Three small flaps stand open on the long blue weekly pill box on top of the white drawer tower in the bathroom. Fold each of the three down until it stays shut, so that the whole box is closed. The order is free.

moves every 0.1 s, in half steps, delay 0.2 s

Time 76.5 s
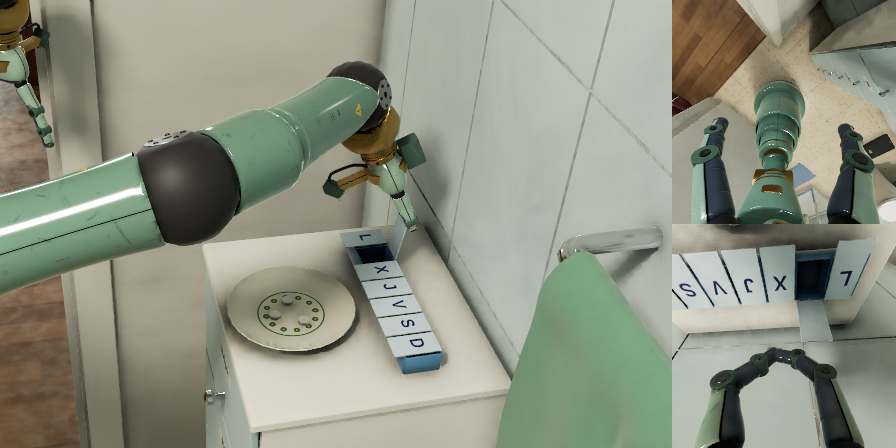C536 R529653466541591511474500597000t500492593i500496591e476608407 L421642484500600500587500451083t500550596i500451597e363621498

R506498523t500497501
R504504520
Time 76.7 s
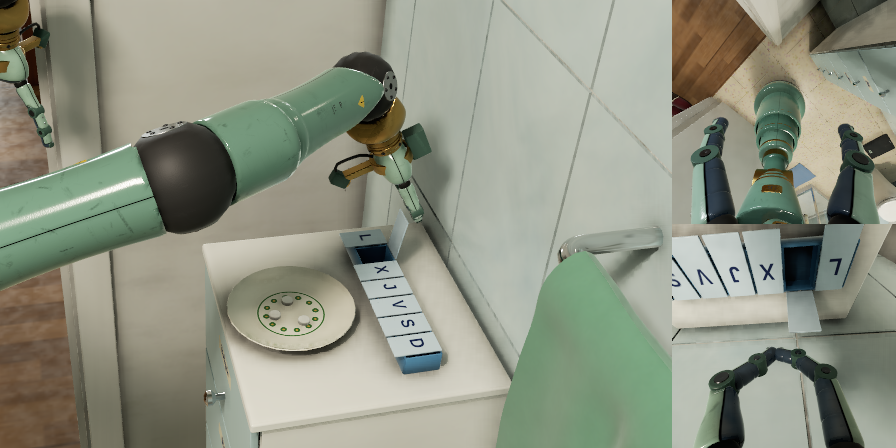C536 R531652469541591511474500597000t500490593i500498593e475609412 L421642484500600500587500450083t500550596i500451597e363621498

R499508515t500511496i500487491
R496510512t500522486i500474474
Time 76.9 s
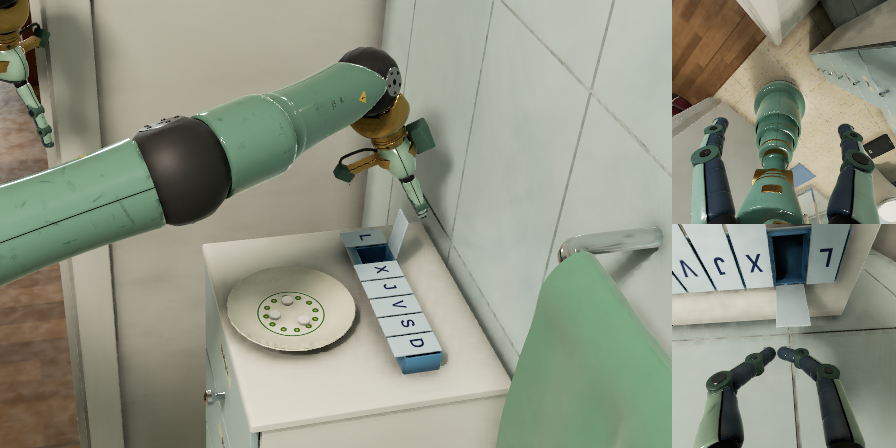C536 R532652472541591511474500597002t500488594i500500594e474610417 L421642484500600500587500450083t500550596i500451597e363621498

R494512508t500525481i500471465
R492512503t500519487i500478477
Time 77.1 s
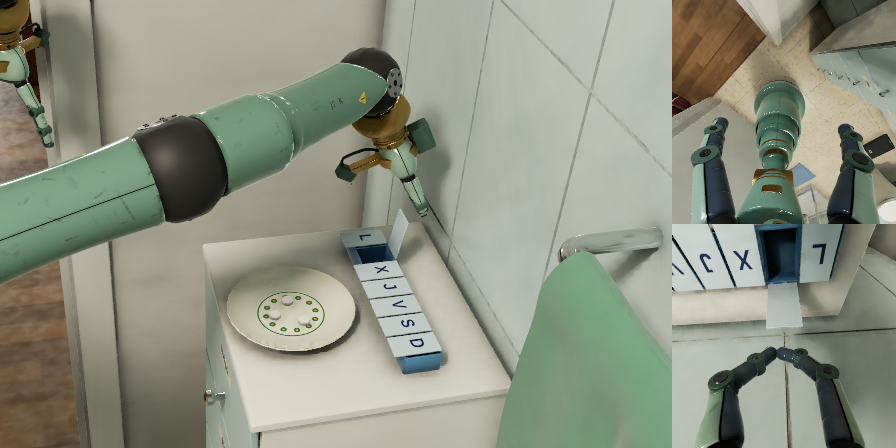C536 R532654474541591511474500597000t500491593i500498592e473612420 L421642484500600500587500450083t500550596i500451597e363621498

R491512500t500511493i500486489
R492508498t500504498i500495497
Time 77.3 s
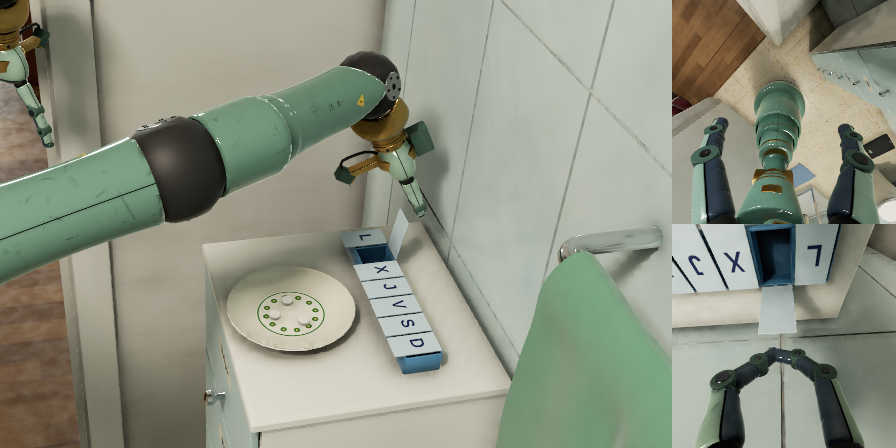C536 R532655475541591511474500597000t500492593i500496591e472613421 L421642484500600500587500450083t500550596i500451597e363621498

Rt500496501i500505503
R495498497i500505503
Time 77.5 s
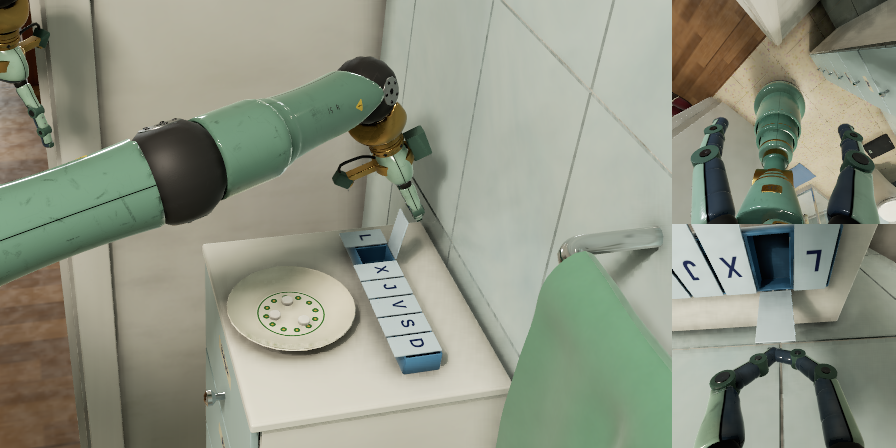C536 R532657475541591511474500597000t500491593i500497591e472613421 L421642484500600500587500450083t500550596i500451597e363621498

hold
Rt500510496i500488492
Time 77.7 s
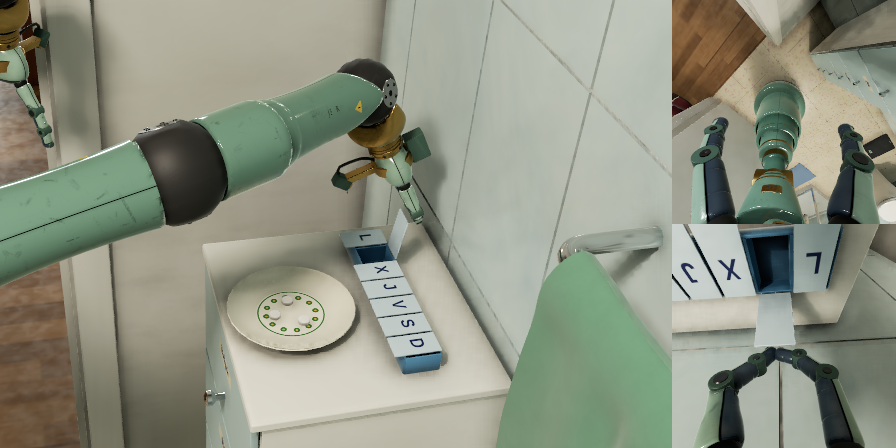C536 R531657475541591511474500597000t500489594i500499593e472613421 L421642484500600500587500450083t500550596i500451597e363621498

Rt500521487i500474475
Rt500525481i500471465
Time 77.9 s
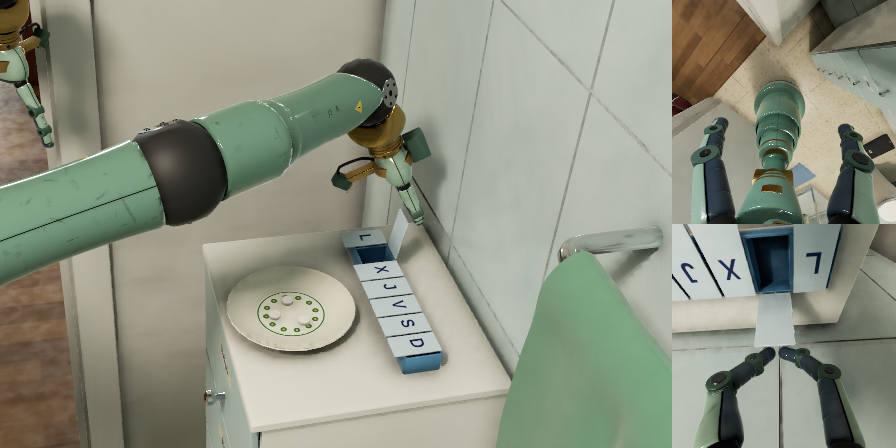C536 R531657475541591511474500597002t500488594i500501594e472613421 L421642484500600500587500450083t500550596i500451597e363621498

Rt500518488i500478478
Rt500511494i500487490
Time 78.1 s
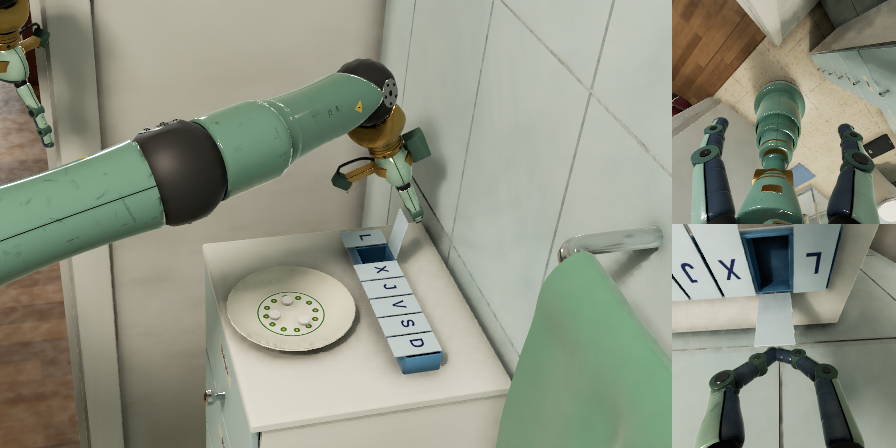C536 R531657475541591511474500597000t500492593i500496591e472613421 L421642484500600500587500450083t500550596i500451597e363621498

Rt500503499i500497499
Rt500496502i500505504
Ri500505503
hold
Rt500505498i500494496
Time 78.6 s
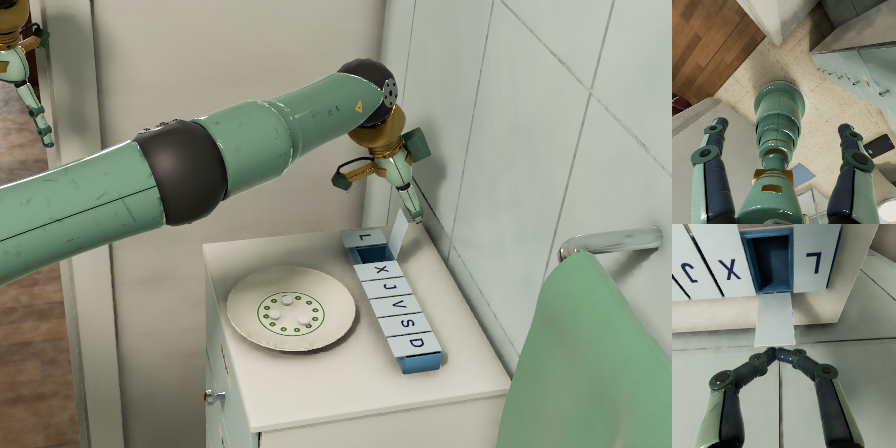C536 R531657475541591511474500597000t500490594i500498593e472613421 L421642484500600500587500450083t500550596i500451597e363621498

Rt500518490i500478481
Rt500526480i500470464
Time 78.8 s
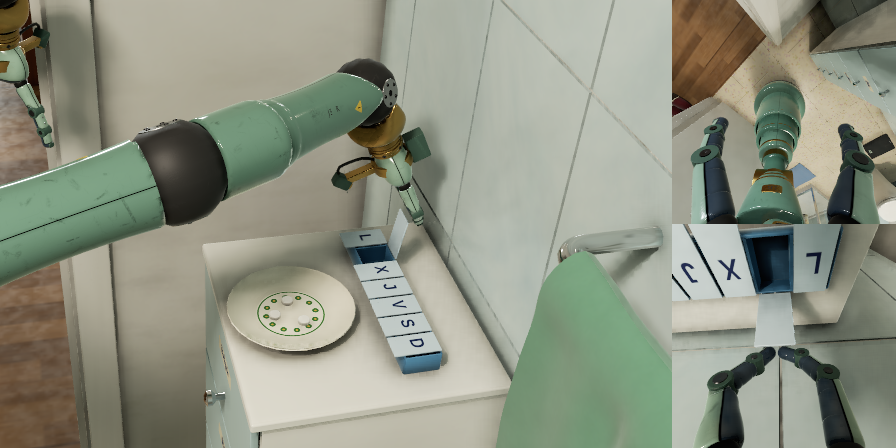C536 R531657475541591511474500597002t500488595i500501594e472613421 L421642484500600500587500450083t500550596i500451597e363621498

Rt500522484i500475472
R493498496t500515491i500482485
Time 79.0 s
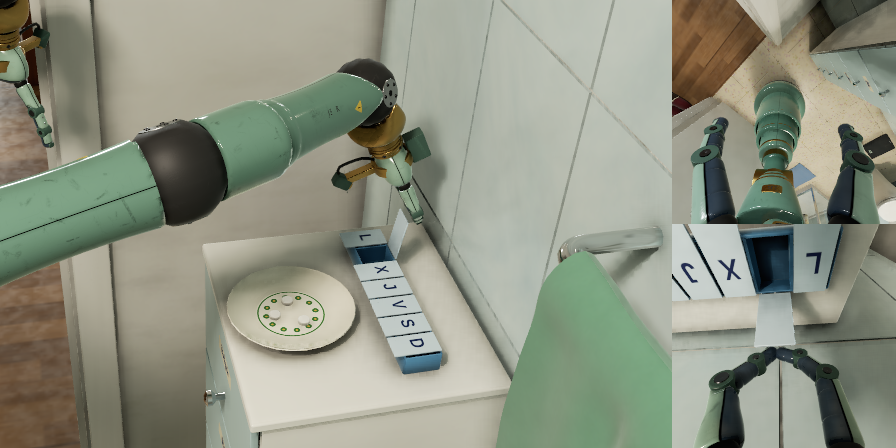C536 R531657475541591511474500597000t500491593i500497592e472613421 L421642484500600500587500450083t500550596i500451597e363621498

R489498495t500507496i500491494
R486498493t500499501i500502502
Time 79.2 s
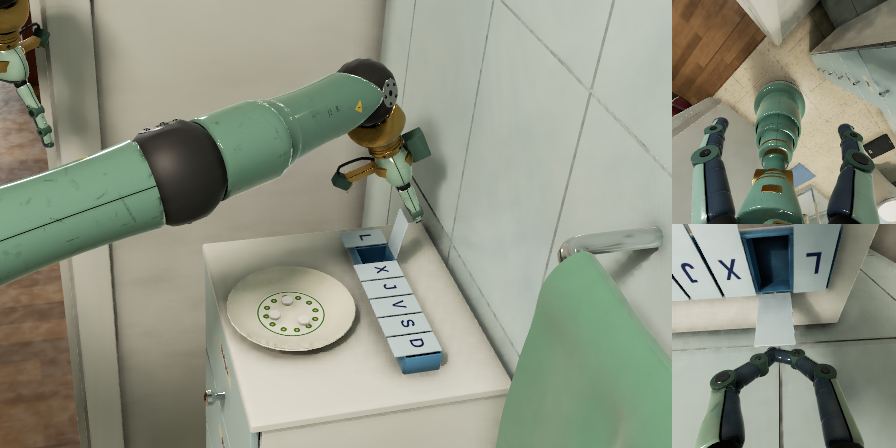C536 R531657475541591511474500597000t500492593i500496591e472613421 L421642484500600500587500450083t500550596i500451597e363621498

R484498492t500497501i500505503
R483498494t500497501
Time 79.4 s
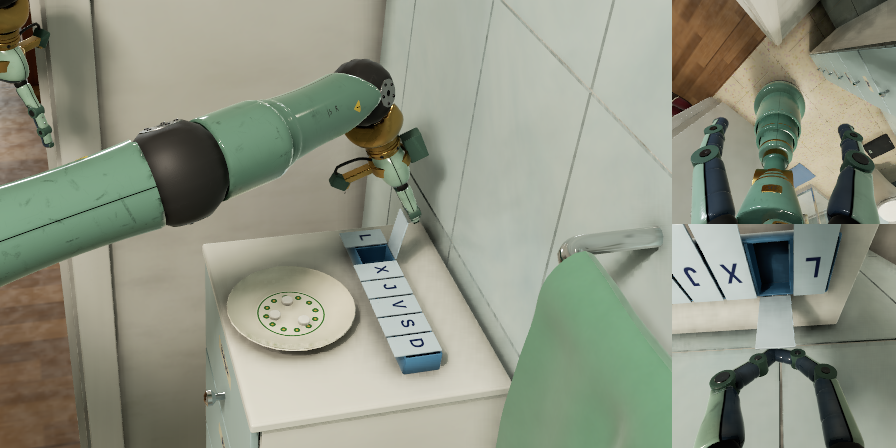C536 R531657474541591511474500597000t500491593i500497592e473613420 L421642484500600500587500451083t500550596i500451597e363621498

R482498495t500500499i500501501
R484496496t500513493i500483487
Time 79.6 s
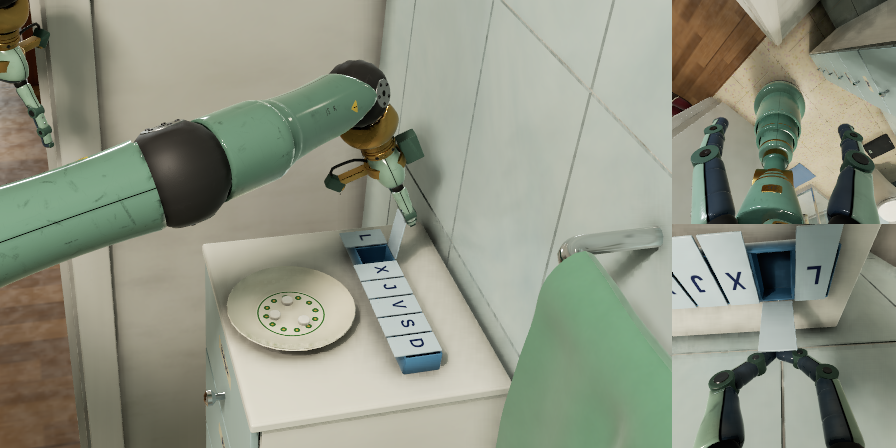C536 R529657474541591511474500597000t500489594i500499593e473612418 L421642484500600500587500450083t500550596i500451597e363621498

R485496495t500524483i500472469
R485498495t500524482i500472466
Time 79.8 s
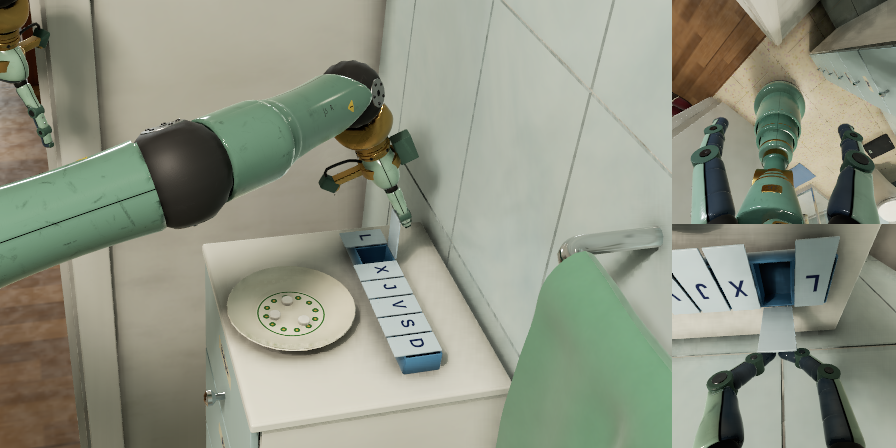C536 R528657474541591511474500597000t500489594i500500594e474611417 L421642484500600500587500450083t500550596i500451597e363621498

R487498495t500517489i500479479
R487500495t500509495i500487491
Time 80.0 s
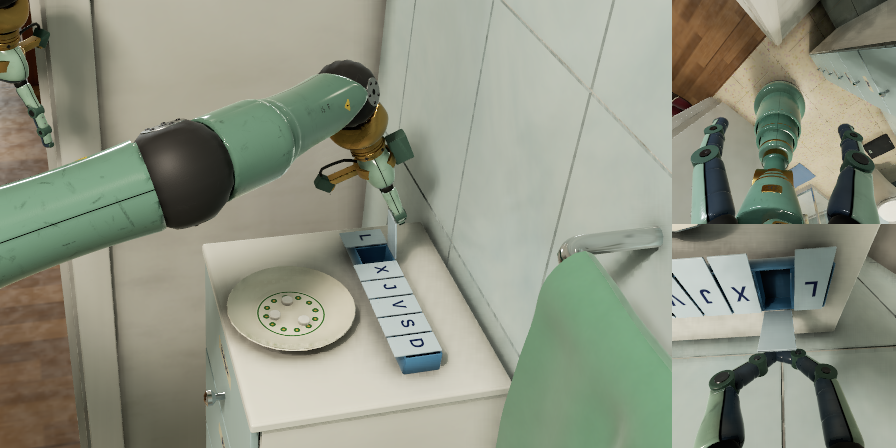C536 R527657473541591511474500597000t500492592i500497591e474610416 L421642484500600500587500451083t500550596i500451597e363621498

R487502495t500502499i500497499
R487500495t500496502i500505504
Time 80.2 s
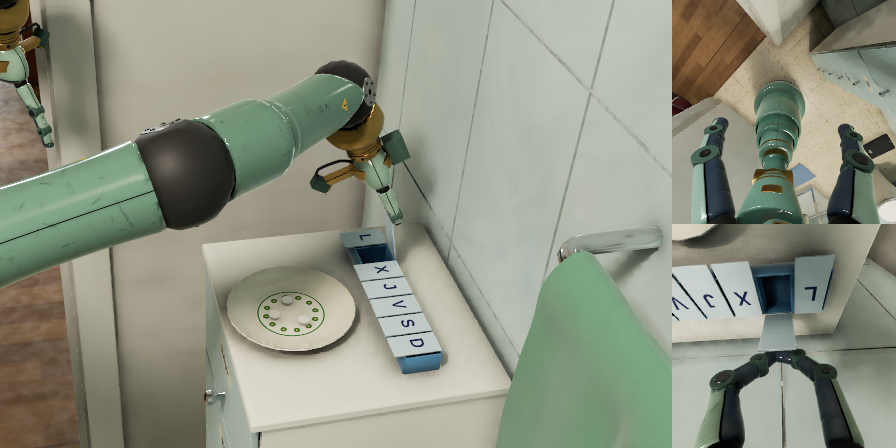C536 R526657473541591511474500597000t500492593i500497591e474609415 L421642484500600500587500450083t500550596i500451597e363621498

R487500495t500506498i500493496
R485502495t500511495i500487490
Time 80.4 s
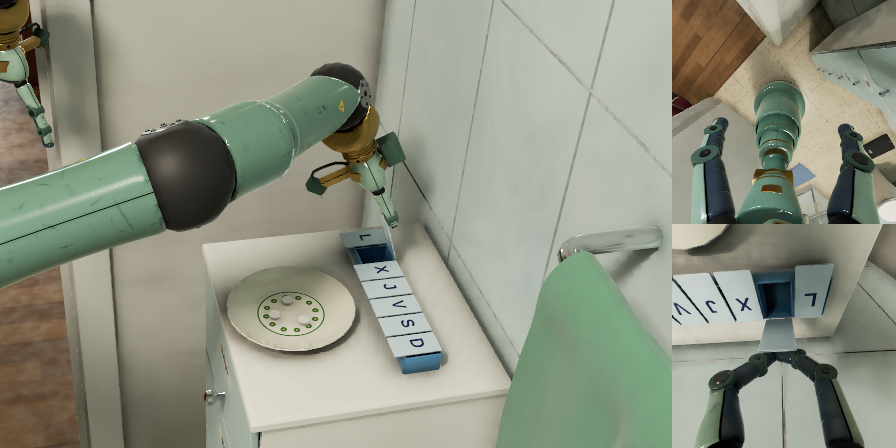C536 R524658473541591511474500597000t500490593i500497592e474609414 L421642484500600500587500450083t500550596i500451597e363621498

R487502495t500516491i500480483
R487502495t500515492
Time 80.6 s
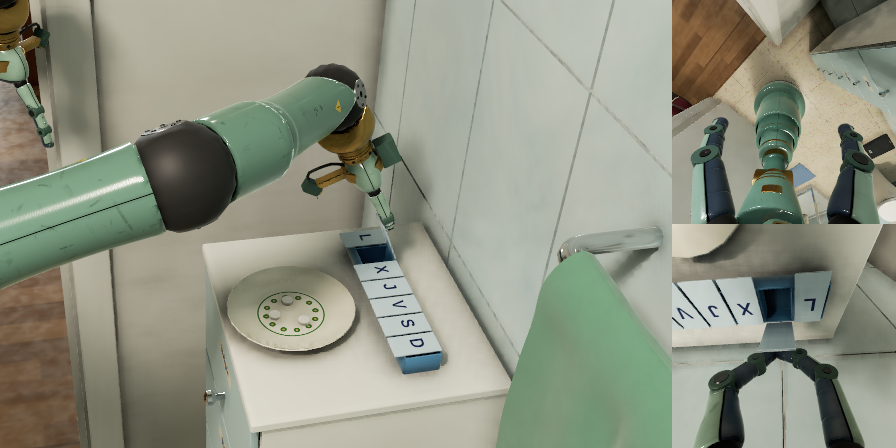C536 R523658472541591511474500597000t500491593i500498593e475609413 L421642484500600500587500450083t500550596i500451597e363621498

R486504497t500515492i500481486
R487504498t500519490i500478482
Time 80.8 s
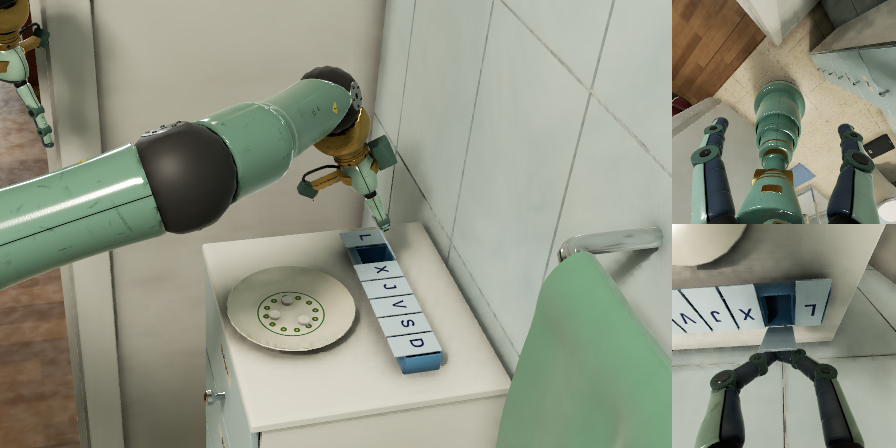C536 R522659472541591511474500597000t500491593i500497592e475608412 L421642484500600500587500450083t500550596i500451597e363621498

R488504496t500521487i500475477
R489504495t500524484i500473471
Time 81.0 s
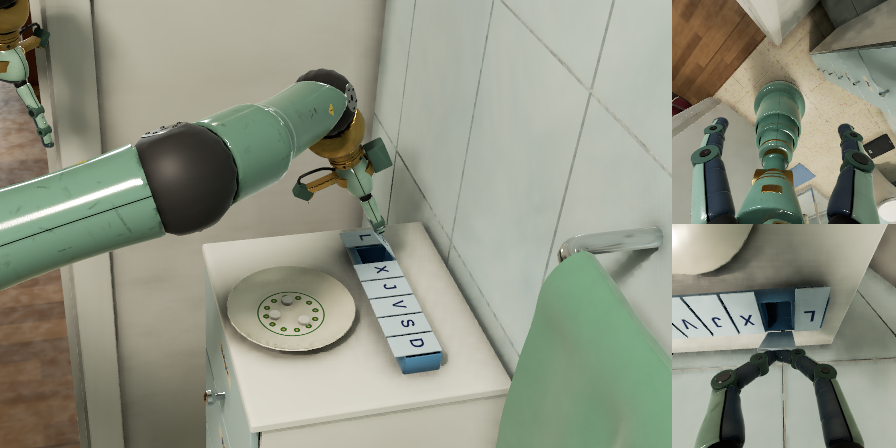C536 R521659472541591511474500597000t500492594i500497592e475608411 L421642484500600500587500450083t500550596i500451597e363621498

R490506497t500526480i500471466
R490506497t500525480i500472466
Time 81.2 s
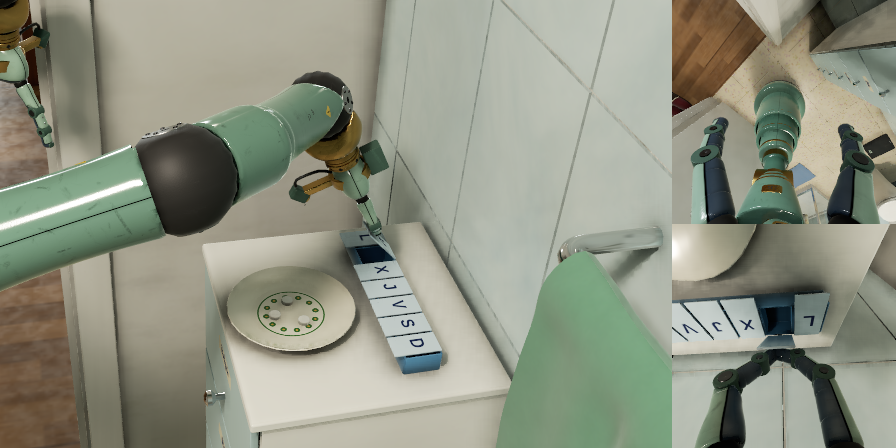C536 R520660472541591511474500597000t500492594i500497593e475608411 L421642484500600500587500451083t500550596i500451597e363621498

R488506496t500520485i500476475
R490506497t500513491i500484486
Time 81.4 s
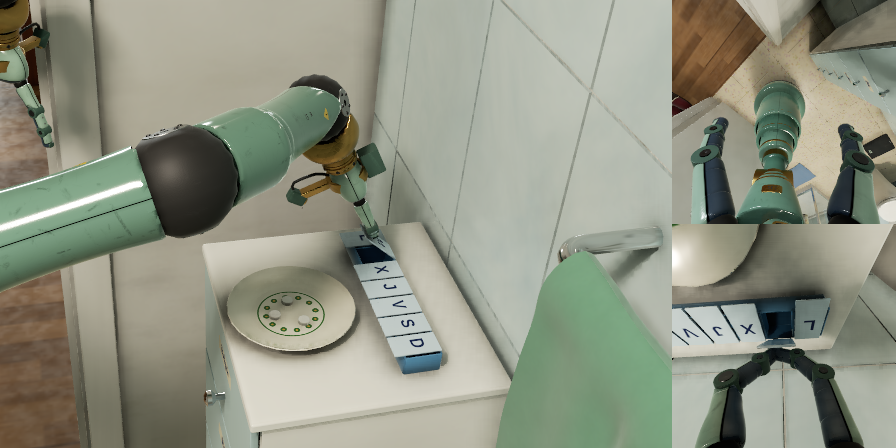C536 R520661472541591511474500597000t500492594i500496592e475608410 L421642484500600500587500450083t500550596i500451597e363621498

R492508498t500505497i500493496
R495508497t500498501i500503502
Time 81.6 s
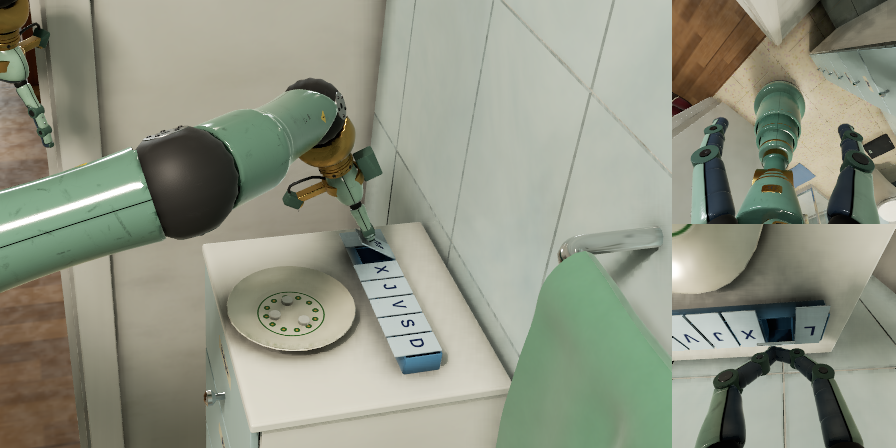C536 R519662471541591511474500597000t500492594i500496593e475608410 L421642484500600500587500450083t500550596i500451597e363621498

R495508497i500503502
R495510497t500499500
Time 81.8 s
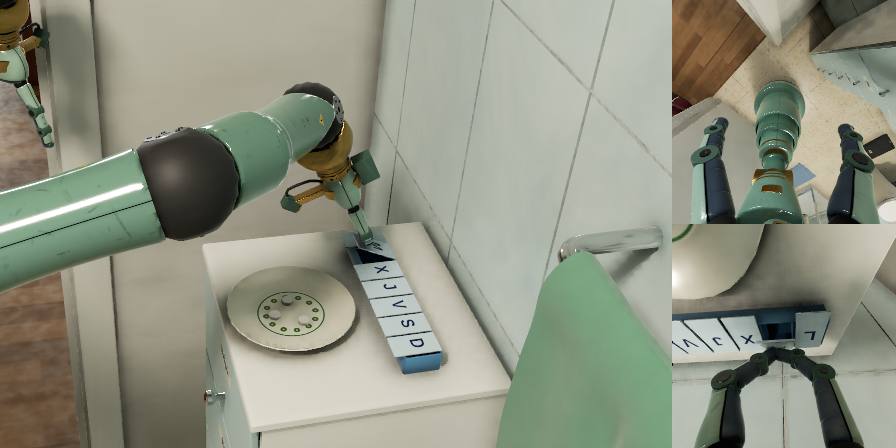C536 R518663471541591511474500597000t500491594i500497593e475608410 L421642484500600500587500450083t500550596i500451597e363621498

R495508497t500504498i500496497
R495506497t500516490i500480482
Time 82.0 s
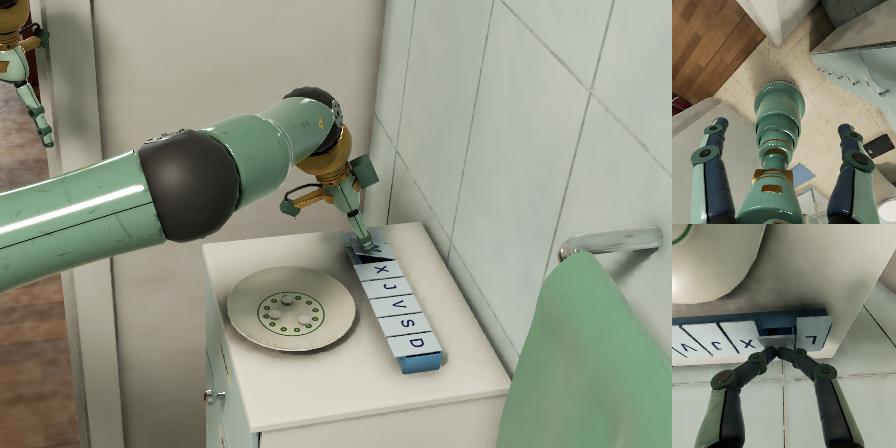C536 R518664471541591511474500597000t500489595i500499594e476609410 L421642484500600500587500450083t500550596i500451597e363621498

R496504498t500525481i500472466
R498502499t500520486i500477475
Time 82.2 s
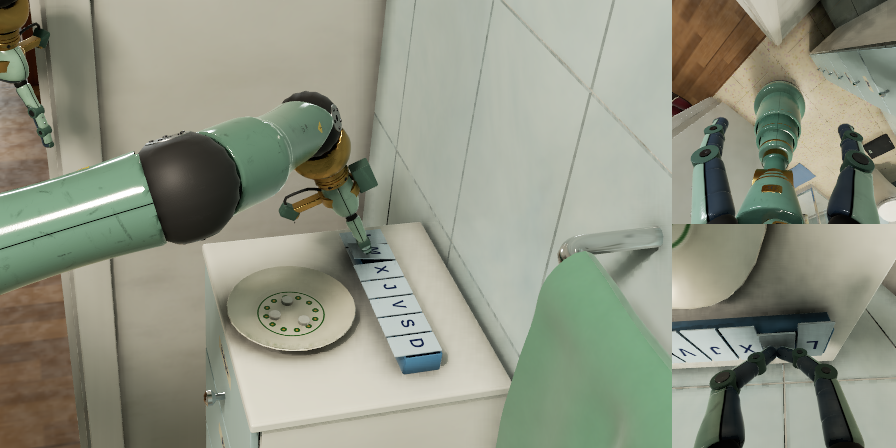C536 R518665471541591511474500597000t500490594i500498594e476609410 L421642484500600500587500450083t500550596i500451597e363621498

R498502499t500512493i500485488
Rt500504498i500495497
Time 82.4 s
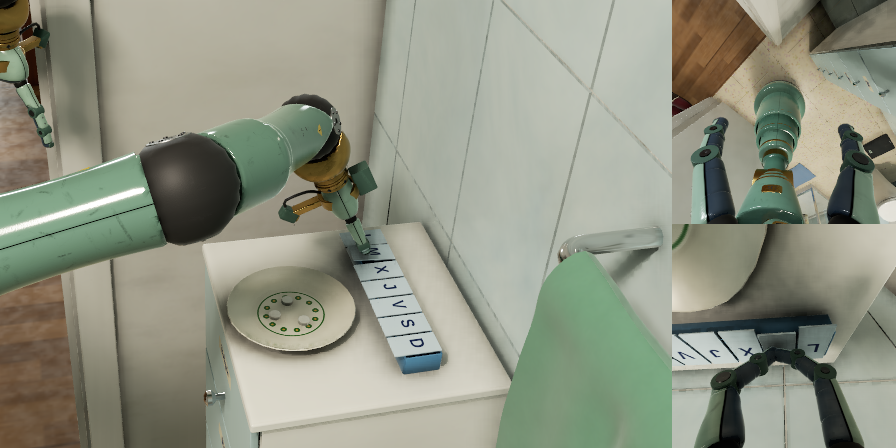C536 R518666471541591511474500597000t500492593i500496591e476609410 L421642484500600500587500450083t500550596i500451597e363621498

R496500498t500497501i500504503
Rt500497501i500504503
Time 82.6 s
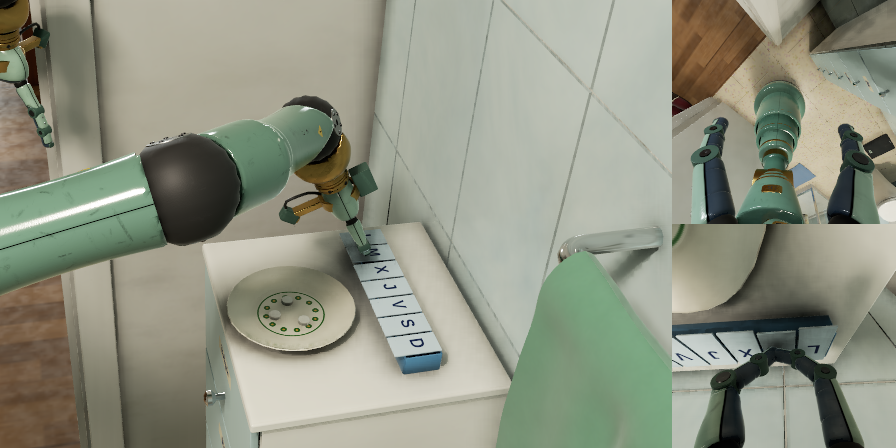C536 R518667471541591511474500597000t500491593i500496591e476610410 L421642484500600500587500450083t500550596i500451597e363621498

R496500498
Rt500503499i500497498
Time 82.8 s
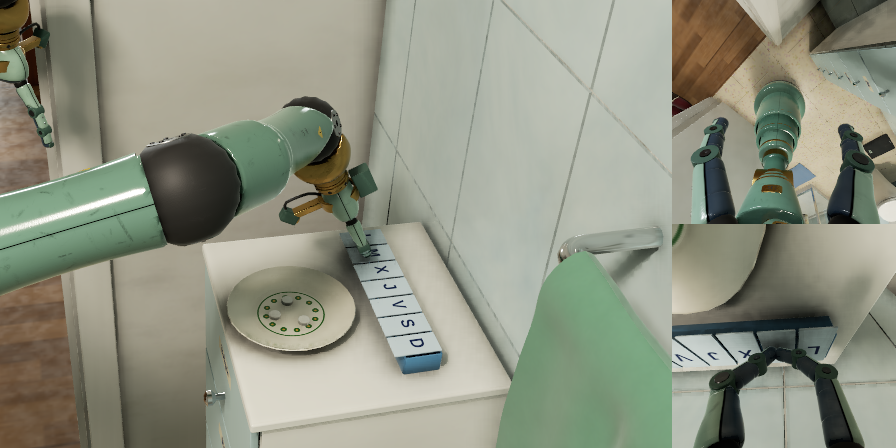C536 R518667471541591511474500597000t500489594i500498593e476610410 L421642484500600500587500450083t500550596i500451597e363621498

R496500498t500515491i500480482
R496502498t500524482i500471466
Rt500522483i500474470
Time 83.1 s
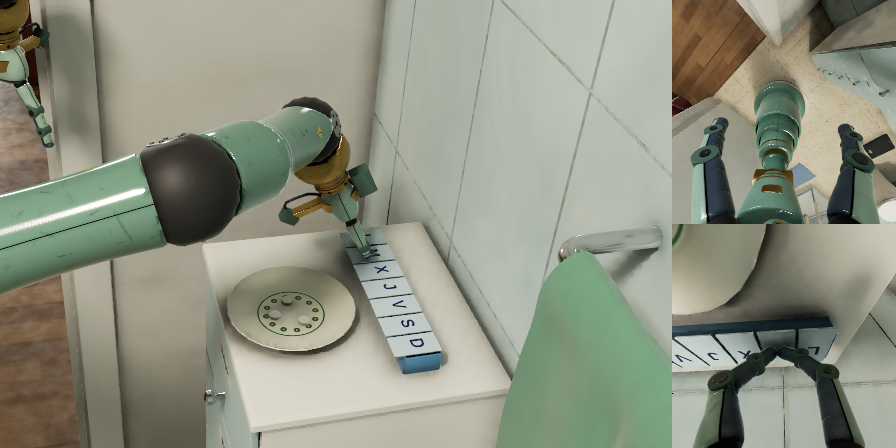C536 R518667471541591511474500597000t500489594i500500594e476610410 L421642484500600500587500451083t500550596i500451597e363621498

Rt500515491i500482484
R496502498t500507496i500490493
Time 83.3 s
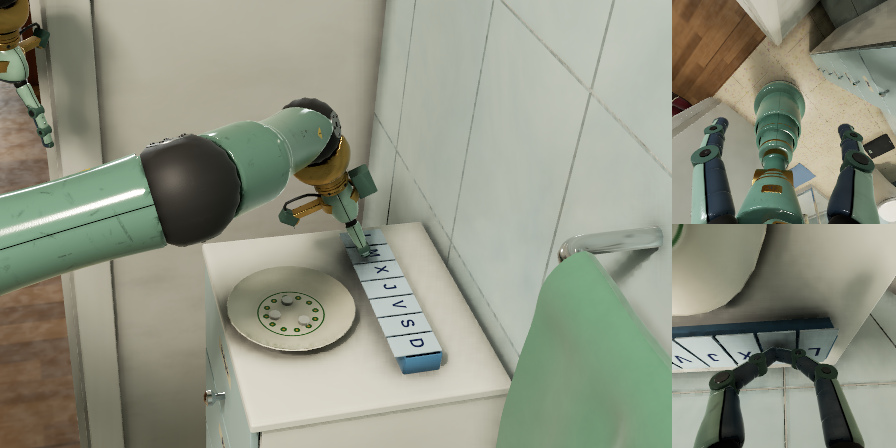C536 R518667471541591511474500597000t500492593i500497591e476610410 L421642484500600500587500450083t500550596i500451597e363621498

Rt500499501i500501501
R496498498t500496502i500505503
Rt500496502
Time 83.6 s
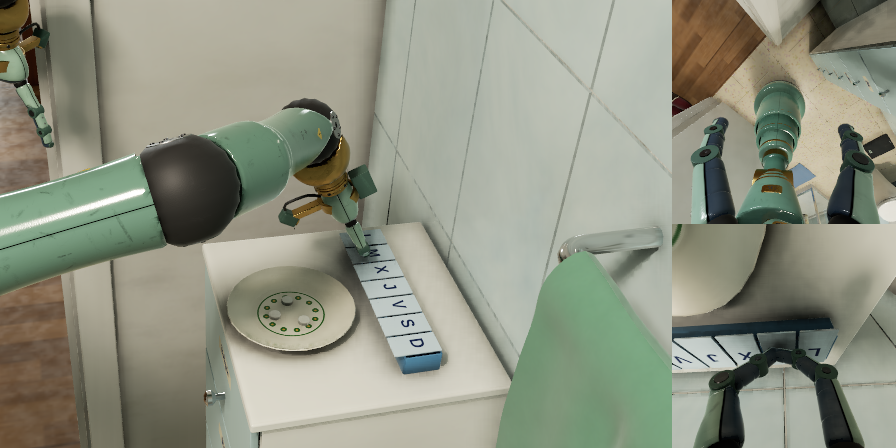C536 R518667471541590511474500597000t500492592i500497592e476610410 L421642484500600500587500450083t500550596i500451597e363621498

hold
Rt500498502i500500501
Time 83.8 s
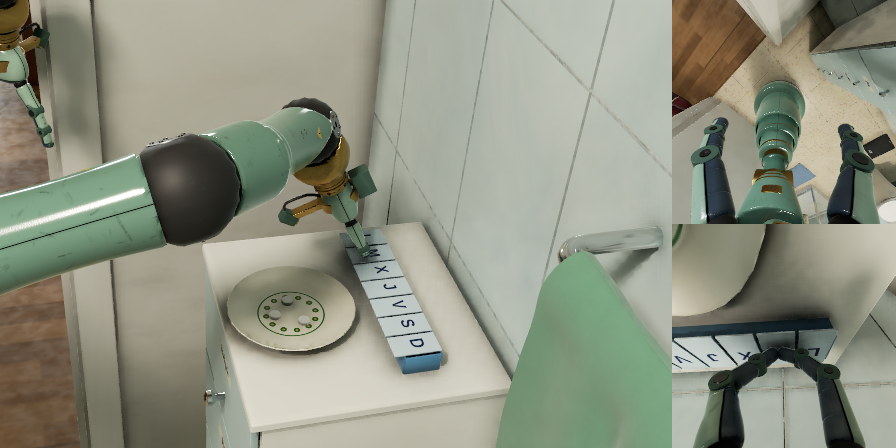C536 R518667471541591511474500597000t500491593i500500593e476610410 L421642484500600500587500451083t500550596i500451597e363621498

Rt500499502i500498501
Rt500500501
R498500499t500501501i500497500
R498496499t500494504i500506504
R497490501499500502500t500476506i500528507
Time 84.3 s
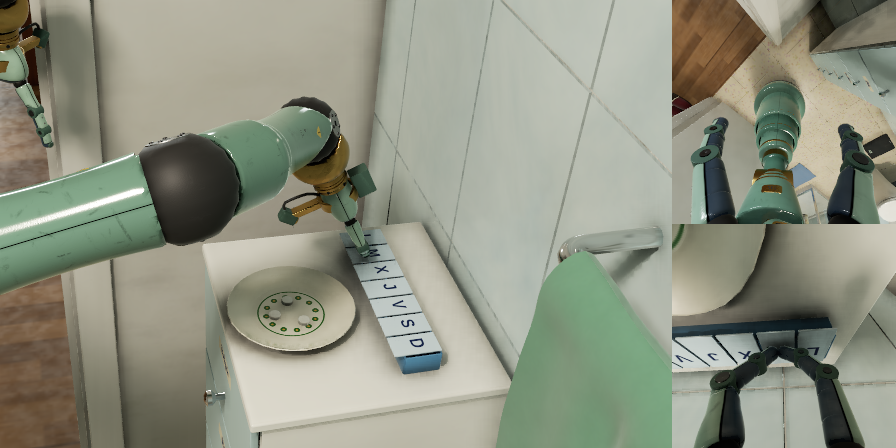C536 R518667471541590511474500597000t500490594i500500595e476610410 L421642484500600500587500450083t500550596i500451597e363621498

R496480500t500464503i500547503
R494474499t500465498i500547498
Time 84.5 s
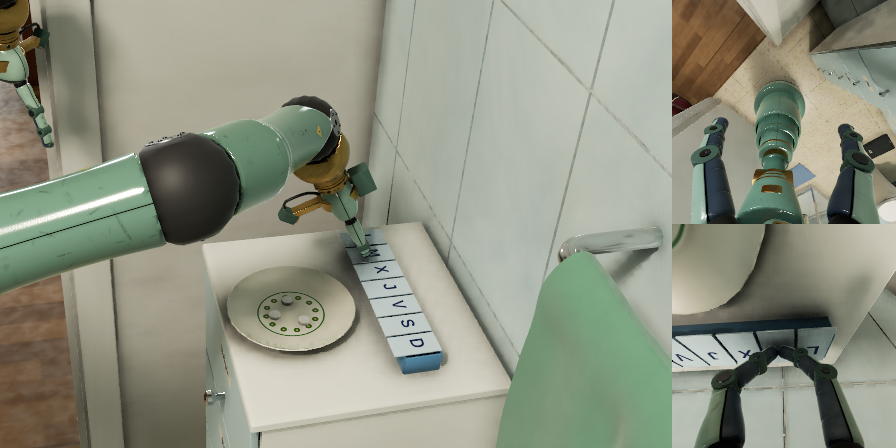C536 R518666471541591511474500597002t500489596i500502596e476610410 L421642484500600500587500450083t500550596i500451597e363621498

R493472496
R492470494t500491497i500513495
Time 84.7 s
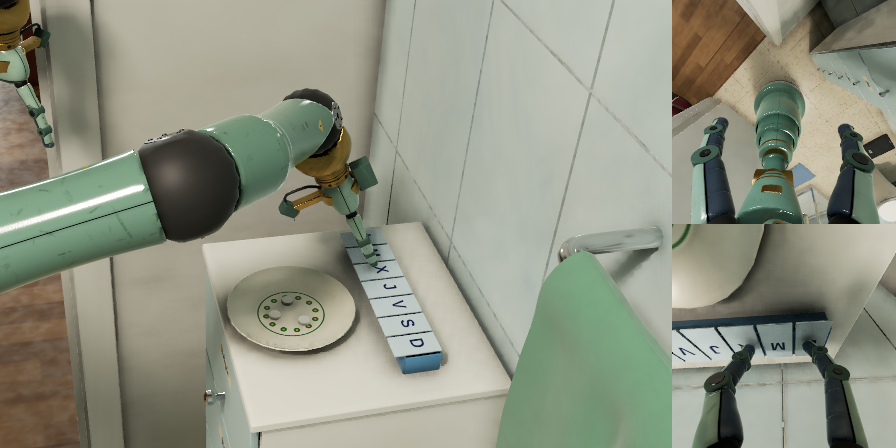C536 R518664471540591511474500597055t500464600i500530602e475609410 L421642484500600500587500450083t500550596i500451597e363621498

R491470491
R491470491t500500501i500500499
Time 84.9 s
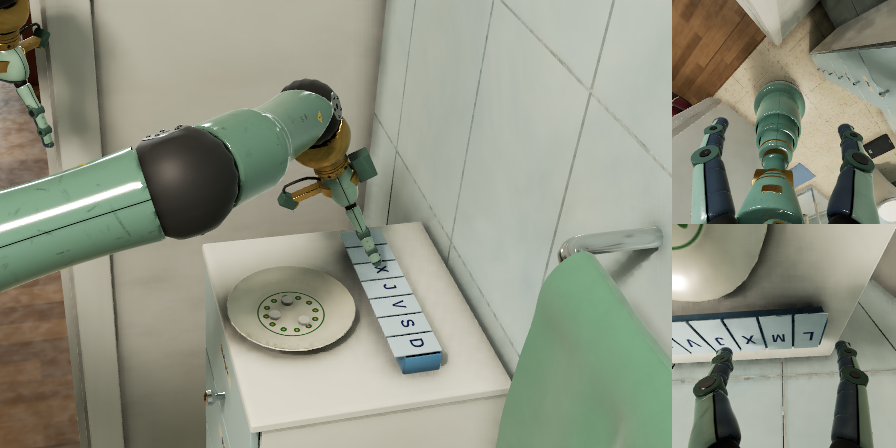C536 R517661471540591511474500597083t500451596i500549598e475608409 L421642484500600500587500450083t500550596i500451597e363621498

R488470492t500501500
R485470490t500501500
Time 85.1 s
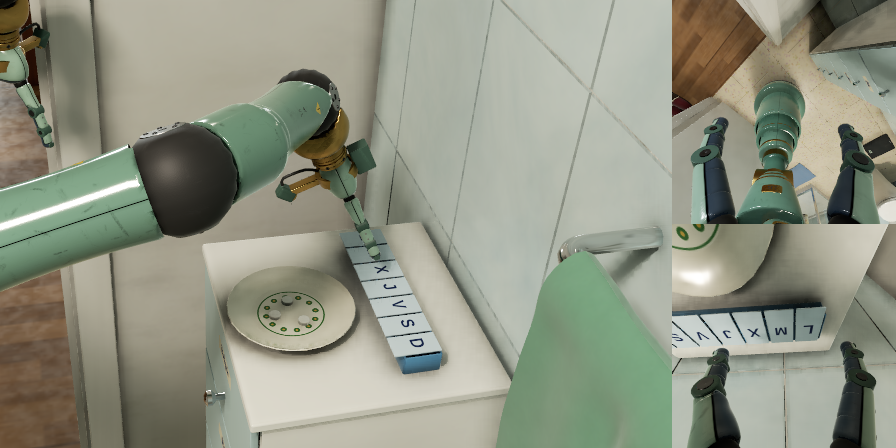C536 R517658470540591511474500597083t500450596i500550597e475606408 L421642484500600500587500450083t500550596i500451597e363621498

R482468487
R483470485
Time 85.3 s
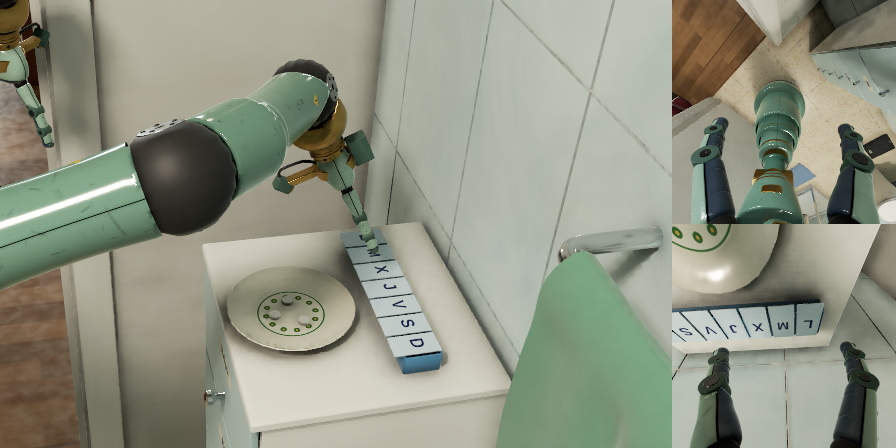C536 R516655469540591511474500597083t500450597i500549596e475605407 L421642484500600500587500450083t500550596i500451597e363621498

R483472485i500500501
R480474486
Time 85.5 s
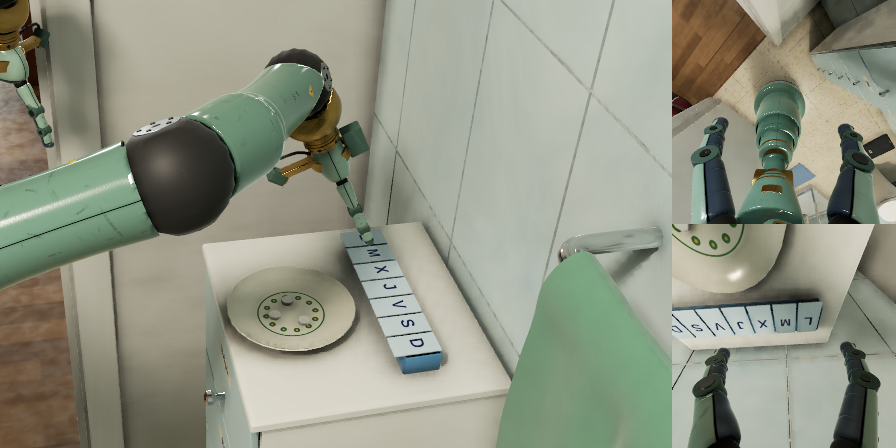C536 R514652468540591511474500597083t500451596i500550596e475603404 L421642484500600500587500451083t500550596i500451597e363621498

R479474485
R478476482i500499500
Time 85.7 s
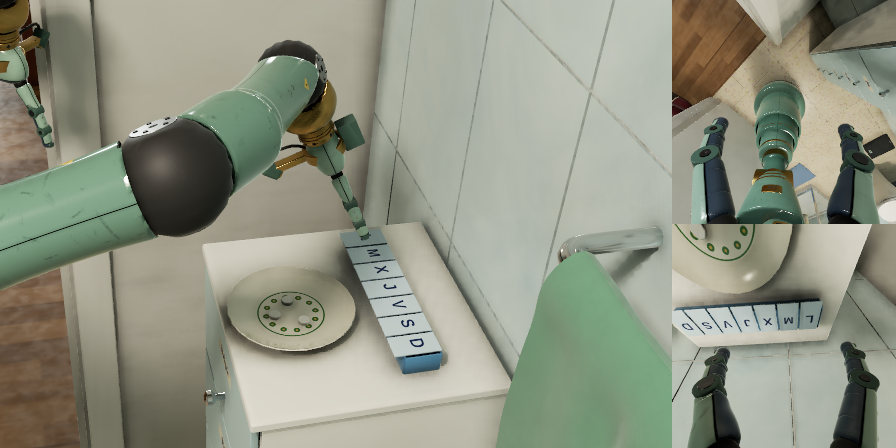C536 R512649466540591511474500597083t500451596i500550596e475602402 L421642484500600500587500451083t500550596i500451597e363621498

R476478481
R476482481
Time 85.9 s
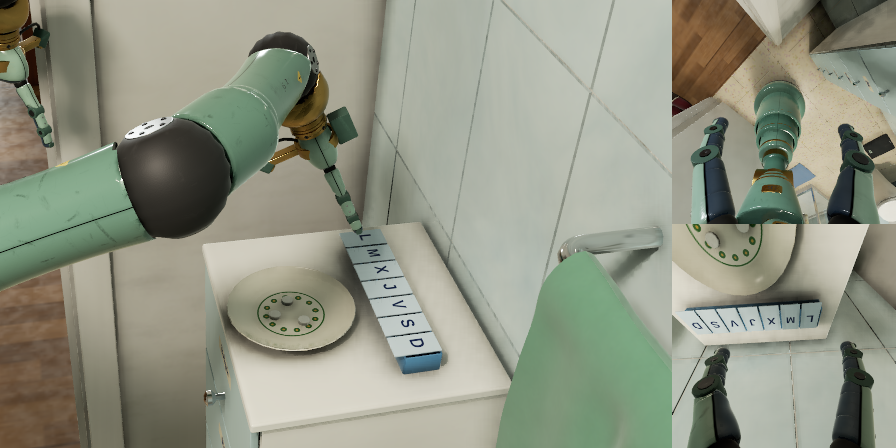C536 R510647465540591511474500597083t500451596i500550597e475601400 L421642484500600500587500451083t500550596i500451597e363621498

R474484480
R472482479
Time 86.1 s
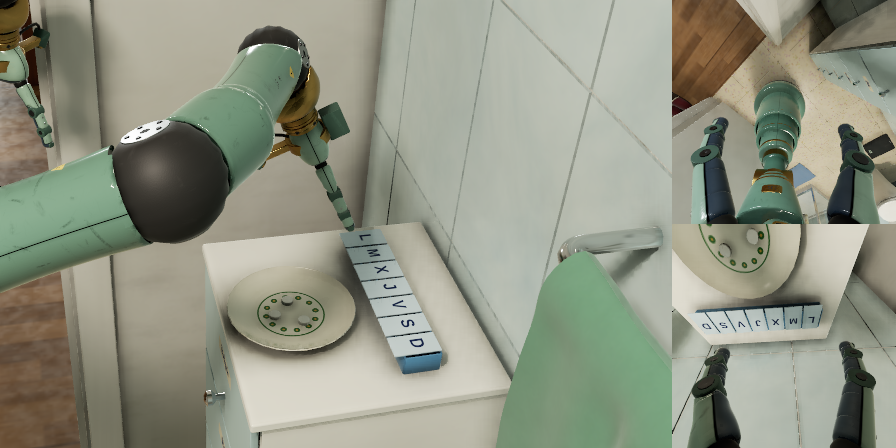C536 R508645463540591511474500597083t500451596i500549597e474600397 L421642484500600500587500450083t500550596i500451597e363621498

R474482480
R476486481
